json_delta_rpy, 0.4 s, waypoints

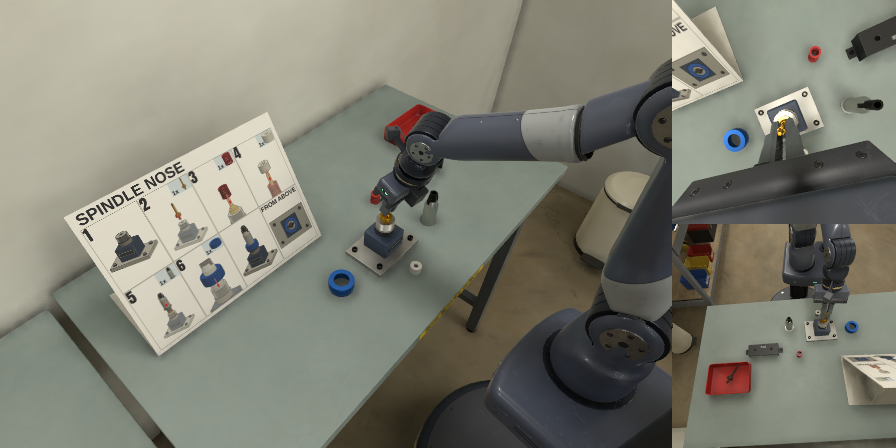R 505 100 132, 32 0 -95, 1 -100 0, 7. Base. Camera 66 616 800, 52 -44 -73, -65 -76 0

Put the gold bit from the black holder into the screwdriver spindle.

{"arm": {"position": {"x": 0.3, "y": -0.5, "z": -3.4}, "rotation": {"roll": -0.1, "pitch": -0.2, "yaw": 0.0}, "grip": 0.37}, "base": {"forward": -0.1, "left": 0.1, "turn_left": 0.0}}
